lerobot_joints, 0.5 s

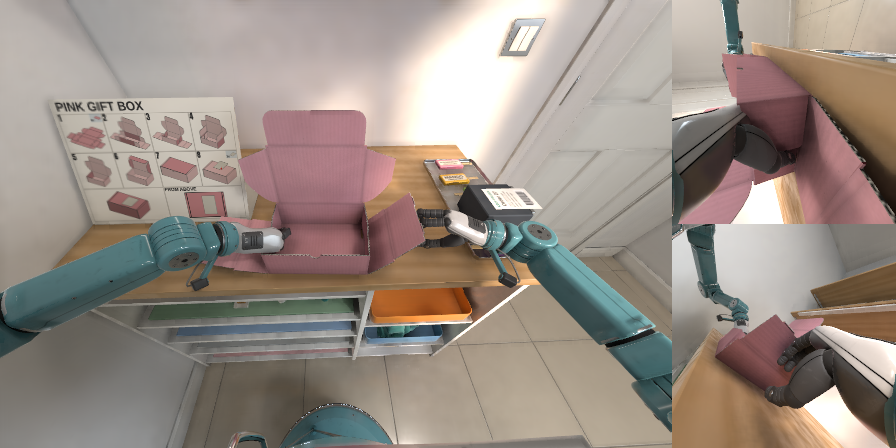R joints 23 47 -18 92 139 -59 -89, 483 -198 56, 24 77 -59, 18 56 81, 37, tips 16 21 124, 21 73 125, 4 72 125. L joints 54 53 -62 119 49 -37 -44, 521 129 20, 72 -4 -69, 5 100 -1, 0, tips 12 -39 124, 21 -50 125, 2 -51 124. Torso joints 259. Base. Camera 165 -4 453, 67 -3 -74, -4 -100 0
{"right_j1.pos": 23.2, "right_j2.pos": 47.2, "right_j3.pos": -18.1, "right_j4.pos": 91.8, "right_j5.pos": 139.2, "right_j6.pos": -58.9, "right_j7.pos": -89.0, "right_grip.pos": 39, "right_thumb_x.pos": 15.6, "right_thumb_y.pos": 20.6, "right_thumb_z.pos": 124.1, "right_index_x.pos": 21.1, "right_index_y.pos": 72.8, "right_index_z.pos": 125.0, "right_middle_x.pos": 4.1, "right_middle_y.pos": 72.5, "right_middle_z.pos": 125.2, "left_j1.pos": 54.1, "left_j2.pos": 53.1, "left_j3.pos": -62.2, "left_j4.pos": 119.2, "left_j5.pos": 49.1, "left_j6.pos": -37.3, "left_j7.pos": -43.9, "left_grip.pos": 0, "left_thumb_x.pos": 12.3, "left_thumb_y.pos": -38.7, "left_thumb_z.pos": 123.6, "left_index_x.pos": 21.4, "left_index_y.pos": -50.0, "left_index_z.pos": 125.0, "left_middle_x.pos": 1.6, "left_middle_y.pos": -50.8, "left_middle_z.pos": 124.2, "t1.pos": 259.3, "forward.pos": 0.0, "left.pos": 0.0, "turn_left.pos": 0.0}

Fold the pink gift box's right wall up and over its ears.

{"right_j1.pos": 31.5, "right_j2.pos": 43.9, "right_j3.pos": -25.7, "right_j4.pos": 95.1, "right_j5.pos": 135.8, "right_j6.pos": -55.3, "right_j7.pos": -83.0, "right_grip.pos": 39, "right_thumb_x.pos": 15.4, "right_thumb_y.pos": 20.9, "right_thumb_z.pos": 124.1, "right_index_x.pos": 21.1, "right_index_y.pos": 72.9, "right_index_z.pos": 125.0, "right_middle_x.pos": 4.1, "right_middle_y.pos": 72.6, "right_middle_z.pos": 125.2, "left_j1.pos": 52.5, "left_j2.pos": 53.3, "left_j3.pos": -62.6, "left_j4.pos": 118.7, "left_j5.pos": 47.2, "left_j6.pos": -35.5, "left_j7.pos": -44.4, "left_grip.pos": 0, "left_thumb_x.pos": 19.5, "left_thumb_y.pos": -71.1, "left_thumb_z.pos": 106.9, "left_index_x.pos": 18.4, "left_index_y.pos": -29.1, "left_index_z.pos": 113.8, "left_middle_x.pos": 4.4, "left_middle_y.pos": -41.0, "left_middle_z.pos": 119.1, "t1.pos": 257.9, "forward.pos": -0.1, "left.pos": -0.1, "turn_left.pos": 0.0}
